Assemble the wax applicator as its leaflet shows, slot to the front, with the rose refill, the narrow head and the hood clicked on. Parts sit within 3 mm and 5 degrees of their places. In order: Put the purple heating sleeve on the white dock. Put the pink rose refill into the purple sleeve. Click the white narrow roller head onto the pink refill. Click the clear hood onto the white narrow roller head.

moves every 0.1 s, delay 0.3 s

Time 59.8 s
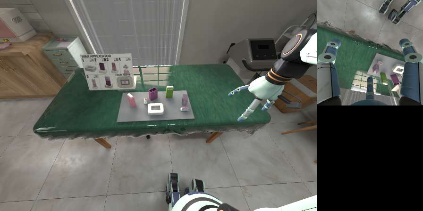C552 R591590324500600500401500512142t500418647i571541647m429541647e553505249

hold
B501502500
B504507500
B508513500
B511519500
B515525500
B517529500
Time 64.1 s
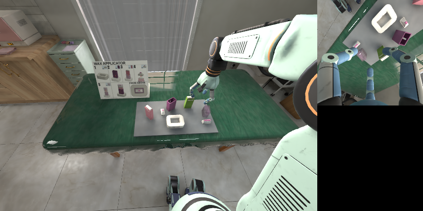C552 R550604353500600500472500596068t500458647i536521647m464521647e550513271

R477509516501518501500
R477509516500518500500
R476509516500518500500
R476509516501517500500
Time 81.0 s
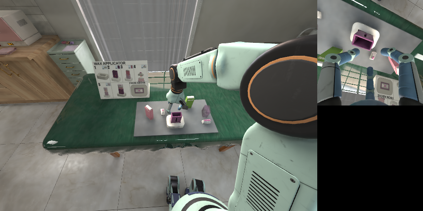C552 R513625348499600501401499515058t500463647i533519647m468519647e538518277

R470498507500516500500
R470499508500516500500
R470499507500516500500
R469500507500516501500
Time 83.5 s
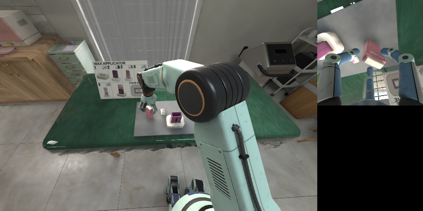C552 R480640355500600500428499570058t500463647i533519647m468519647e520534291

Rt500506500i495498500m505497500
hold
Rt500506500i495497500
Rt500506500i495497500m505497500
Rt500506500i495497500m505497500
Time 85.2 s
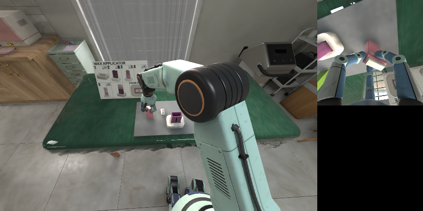C552 R480640355500600500428499570025t500482646i519511646m481510646e520534291

Rt500508496i485493493m514494494
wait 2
R500498500t500509496
R500494500
R500488500
R500483500
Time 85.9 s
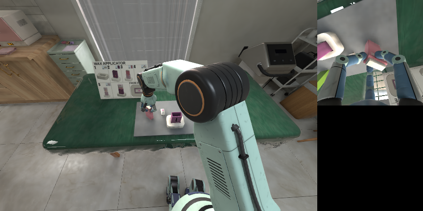C552 R480640355500600500428499570025t500482646i519510646m481510646e520534291

R501478500
R501475500t500510496i483492492m517493492
R500470500500498500500t500512494i481491490m519492490
R501466500500496500500t500513494i479490489m521491489
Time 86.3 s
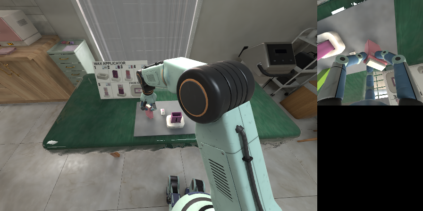C552 R480634355500600500428499570025t500482646i519510646m481510646e521531288

R504465499500492500500
R508466499500488500500
R516469498500486500500i478490488
R524474496500486500500
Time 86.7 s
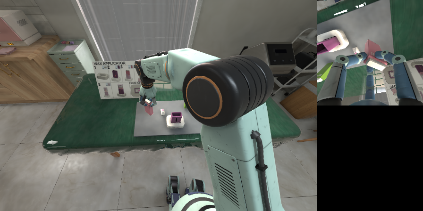C552 R481621355499600501425499566024t500483645i519510646m482510646e524527284

R529481494500486500500
R531487493500486501500
R532491492500486501500
R533495492500486500500
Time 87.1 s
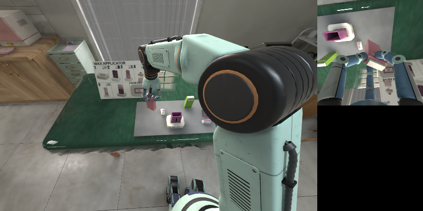C552 R488609354499600501414499551024t500483645i519511646m482510646e528522280

R535498493500485500500
R535499494500485500500
R536499494501486500500
R535499493501486500500
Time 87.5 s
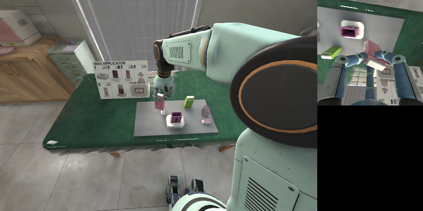C552 R504605351497600501404497529024t500483645i519511646m482510646e537515273

R532501493500486500500i478491488m521492489
R527505493500487500500
R520508495500491500500
R515508497500494499500
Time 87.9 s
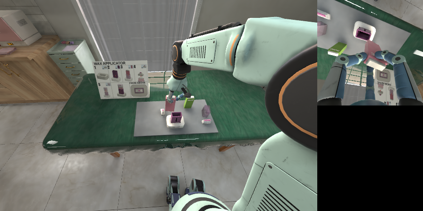C552 R517605348496600501401496510024t500483645i519511646m482510646e542512269

R509507499
R503505500
hold
hold
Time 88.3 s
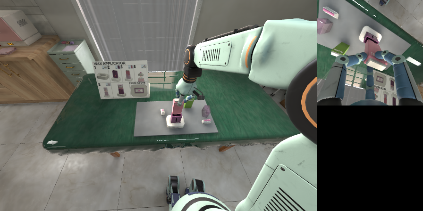C552 R527608346496600501400496494024t500483645i519511646m482510646e545511267

hold
R501501500500500501500
R501503499500500502500i477491488m522493489
R501504499500499502500
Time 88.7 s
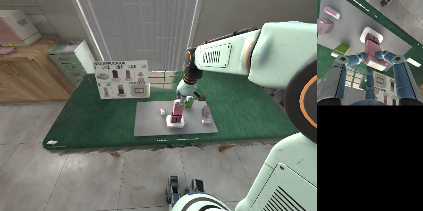C552 R528609346497600501400497494024t500483645i519511646m482510646e545512267

R501503499500499502500
R500502499
R500502500
R500502500
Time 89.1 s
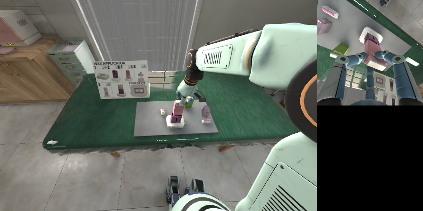C552 R528611346494600501400494493024t500483645i519511646m482511646e545512267

R500503500
R500503500
R500503499t500511495m522492488
R500504499
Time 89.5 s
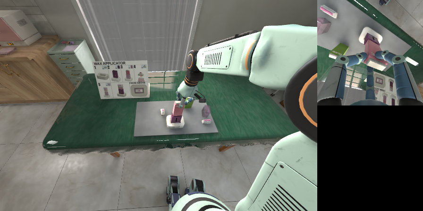C552 R528612346494600501400494493024t500483645i519511646m482511646e545512268

R500503500
hold
hold
R500500500
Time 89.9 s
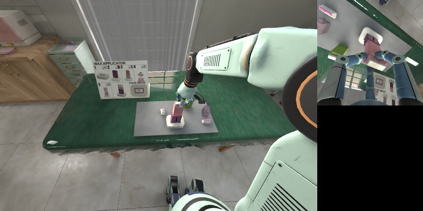C552 R528614345494600501400494493024t500483645i519511646m482511646e545512268

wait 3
R500501500
R500503500t500510496i477492488
R501507501
R501510501
R500512501
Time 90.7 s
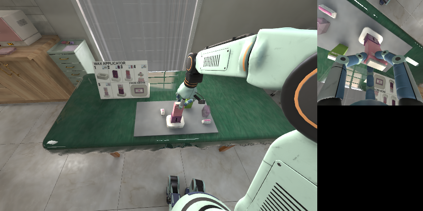C552 R528614345494600501400494493024t500483645i519511646m482511646e545512269

R500513500
R500514499
R500515499
R500514500
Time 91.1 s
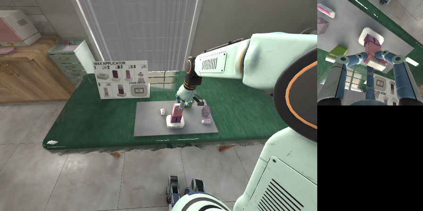C552 R528619346494600501400494493024t500483646i519511646m482511646e545514271

R500513501
R500514500
R500515500
R500513500
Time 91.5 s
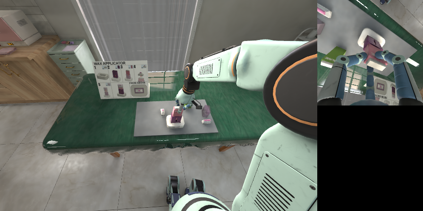C552 R528625346494600501400494493024t500483646i519511646m482511646e544515274

R500511500
R500508500t500509496m523493488
R500504500
R500501500
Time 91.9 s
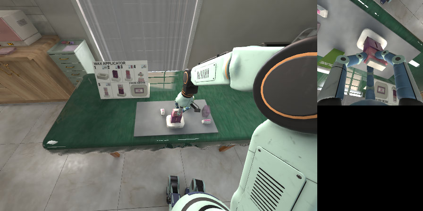C552 R528632346494600500400494493024t500483646i519511646m482511646e544517277

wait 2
R500500500
R500501500
R500502499
R500502500
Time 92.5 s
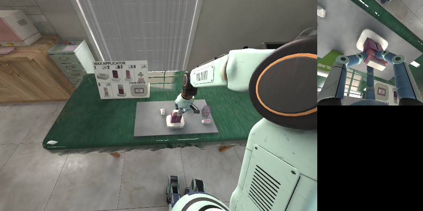C552 R528634346494600501400494493024t500483646i519511646m482511646e544518278

R500502500
Ri476493487
hold
hold
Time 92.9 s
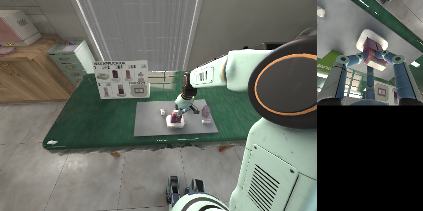C552 R528634346494600501400494493024t500483646i519511646m482511646e544518278

R500501500
R500502500
hold
R500503500
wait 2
R500502500t500506498i482493492m517494492
R500500500t500502499i493498498m506498498
Rt500499500i501501500m499500500
R499500500t500497500i503502500m498502500
Rt500495500i504502500m496502500
Rt500483500i511506500m489507500
Rt500485501m489506500
